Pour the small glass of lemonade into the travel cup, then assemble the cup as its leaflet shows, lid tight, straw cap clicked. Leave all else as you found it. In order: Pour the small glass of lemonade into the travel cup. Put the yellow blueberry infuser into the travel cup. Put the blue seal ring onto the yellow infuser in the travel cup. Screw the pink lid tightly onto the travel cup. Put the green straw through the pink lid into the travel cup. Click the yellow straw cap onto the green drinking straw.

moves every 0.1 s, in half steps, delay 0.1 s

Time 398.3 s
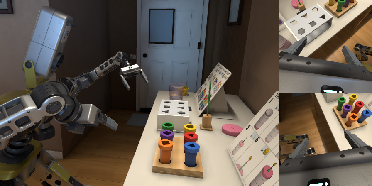C516 R468570403538563568592483464110e389563333 L498571540547565441414517451110e414574591

hold
R500498500 L500498500
R500490500e500490500 L500490500e500490500
R500478500e500478500 L500480500e500478500
R500468500e500466500 L500468500e497466501
R500462500e500458500 L500460500e500458500
R500454500e502454501 L500452500e503456499
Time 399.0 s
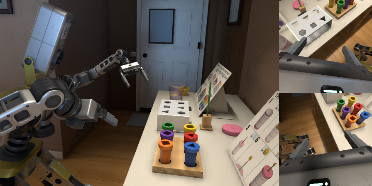C516 R468564403538563568592483464110e390557333 L498565540547565441414517451110e415568591

R500446500e507458499 L500446500e510460498
R500448500e507460499 L500448500e510462498
R500454500e504460500 L500456500e504460500
R500462500e500462500 L500462500e500462500
R500464500e500464500 L500464500e500464500
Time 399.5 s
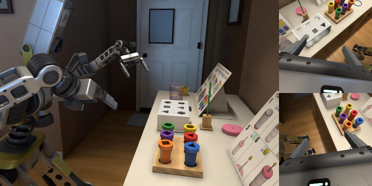C516 R468551403538563568592483464110e391546333 L498552540547566441414517451110e416557590

R500464500e500464500 L500464500e500464500
R500464500e500462500 L500464500e500462500
R500464500e497460501 L500464500e497458501
R500464500e500462500 L500464500e498462499
R500460500e500460500 L500460500e500460500
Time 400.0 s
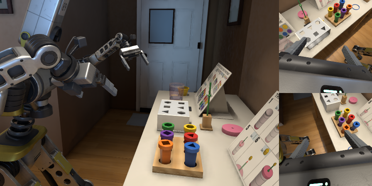C516 R468541403538563568592483464110e391535332 L498542540547566441414517451110e416547590

R500456500e500456500 L500458500e500456500
R500458500e498456499 L500456500e500456500
R500456500e500456500 L500456500e500456500
R500456500e500454500 L500456500e500454500
R500454500e500454500 L500454500e500454500
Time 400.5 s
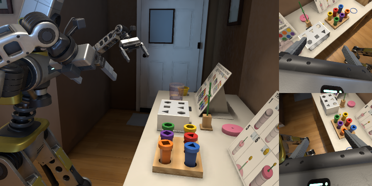C516 R468529403538563568592483464110e391523332 L498530540547566441414517451110e416535590

R500454500e500454500 L500454500e500454500
R500454500e500454500 L500454500e500454500
R500458500e497454501 L500458500e497454501
R500466500e495456502 L500466500e493454501
R500476500e493460501 L500476500e489458504
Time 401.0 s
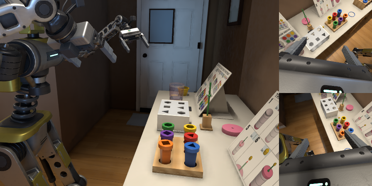C516 R468517403538563568592483464110e390511333 L498518540547566441414517451110e415522590

R500486500e496476500 L500486500e492474503
hold
hold
L503492504498494499500
L507484508498488499500
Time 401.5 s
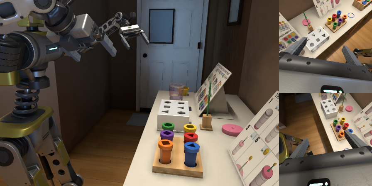C516 R468515403538563568592483464110e389508333 L498516540547566441414517451110e414519591

L512474512496480498500
L516468517495474497500
L520466523495470497500
L524466529494466495500
L527472531494466495500
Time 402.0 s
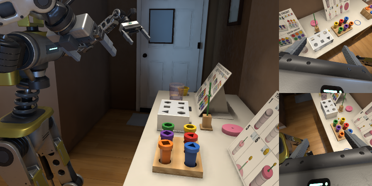C516 R468515403538563568592483464110e389508333 L501509544559563449426516434110e414518591

L528476534495466497500
L529480536495466497500
L530486539493466497500
L529490541494466495500
L531494542495466496500
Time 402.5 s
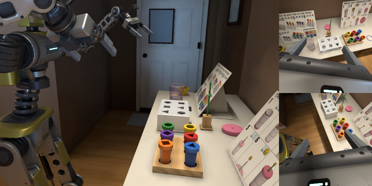C516 R468515403538563568592483464110e389508333 L509503554575558467452513414110e415517590

L529498541495466497500
L529502541493466497500
L529506541494466495500
L527512540495466496500
L527516537495466497500
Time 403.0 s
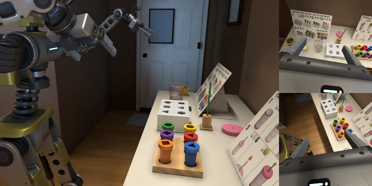C516 R468515403538563568592483464110e389508333 L517503565584553490482509402110e417518590

L525520536493466497500
L523524535493466497500
L520528532495466497500
L516532527495468497500
L511532523495470496500
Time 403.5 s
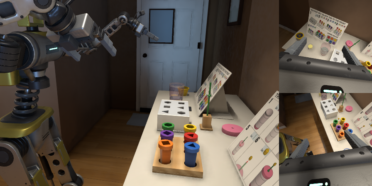C516 R468515403538563568592483464110e389508333 L523509575585551514514503401110e421521589

L507524517497476496500
L505516509498484499500
L503510504
hold
hold
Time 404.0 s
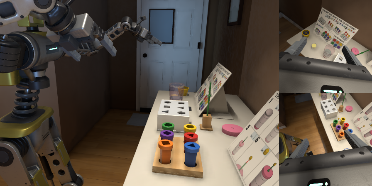C516 R468515403538563568592483464110e389508333 L525515579582550528532500405110e422523588

hold
B500500502
B500500510
B500500521
L499500502 B500500532
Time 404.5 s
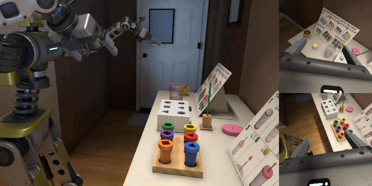C516 R470515405536563569593483467110e393508333 L521515583581550531535500406110e419523589

R501500503 L498500504 B500500542
B500500551
B500500559
L499500502 B500500566
B500500572
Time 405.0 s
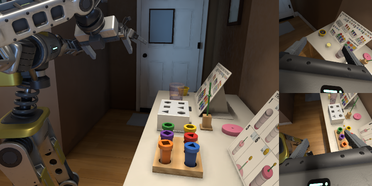C516 R479515421523563574597483484110e413508335 L498515605575550544551500414110e399523593

B500500576
B500500578
L498500499500498500500 B500500579
B500500578
L500500500 B500500575
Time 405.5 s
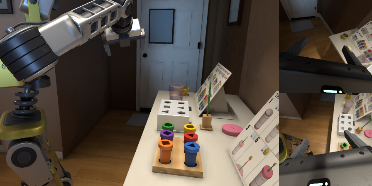C516 R487515452498563578597483516110e455508352 L446515633556550566576500435110e353523589

B500500571
B500500566
B500500559
B500500551
L503500499 B500500542
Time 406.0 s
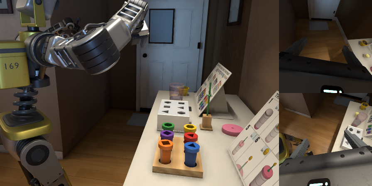C516 R487515475481563576591483537110e476508368 L407515642540550577589500453110e328523580

B500500532
B500500521
B500500510
R501500498 L503498499500502500500 B503500502
B512500500
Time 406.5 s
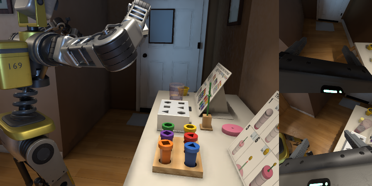C516 R485515484475563574588483545110e485508378 L392515643534550580592500461110e317523573

B523500500
B534500500
B543500500
B550500500
B557500501
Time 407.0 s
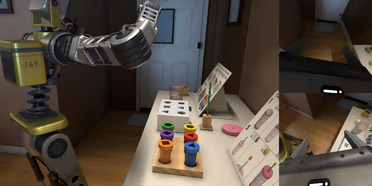C516 R497515495475563574588483544110e494508388 L403514655534550580592500461110e326523583

B562500501
B565500500
L502502501 B567500500
B567500500
B565500500
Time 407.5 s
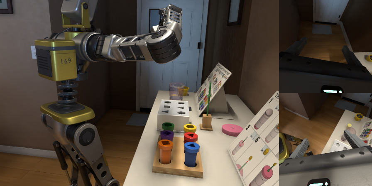C516 R521515521475563574588483545110e518508413 L427515681534550580592500461110e349523608

B560500500
B555500501
B548500501
B540500500
L498498499 B530500500
